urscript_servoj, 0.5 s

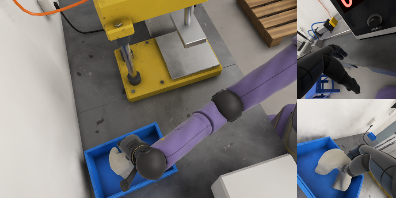R joints 55 33 2 60 -20 -109 82, 522 -628 137, 4 -3 -100, -42 -91 1, 1, tips 17 33 106, 26 50 106, 7 50 106. L joints 34 1 -68 115 -6 -112 66, 352 -41 47, -7 0 -100, -100 0 7, 83, tips 17 11 104, 26 -92 107, 7 -92 107. Torso joints 324. Camera 618 -421 868, -35 -30 -89, -48 87 -11
servoj([0.9677, 0.5749, 0.0416, 1.0546, -0.3418, -1.9076, 1.4319]) # right
rq_move(253) # right
set_thumb([0.017, 0.033, 0.106]) # right
set_index([0.026, 0.050, 0.106]) # right
set_middle([0.007, 0.050, 0.106]) # right
servoj([0.5870, 0.0111, -1.1893, 2.0095, -0.1012, -1.9592, 1.1490]) # left
rq_move(0) # left
set_thumb([0.017, 0.011, 0.104]) # left
set_index([0.026, -0.092, 0.107]) # left
set_middle([0.007, -0.092, 0.107]) # left
set_torso([0.324])

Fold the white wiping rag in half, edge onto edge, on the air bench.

servoj([0.9702, 0.5617, 0.0959, 1.0979, -0.3831, -1.9272, 1.3873]) # right
rq_move(254) # right
set_thumb([0.017, 0.034, 0.105]) # right
set_index([0.026, 0.049, 0.106]) # right
set_middle([0.007, 0.049, 0.106]) # right
servoj([0.5957, 0.0055, -1.1835, 2.0245, -0.0949, -1.9782, 1.1465]) # left
set_torso([0.309])
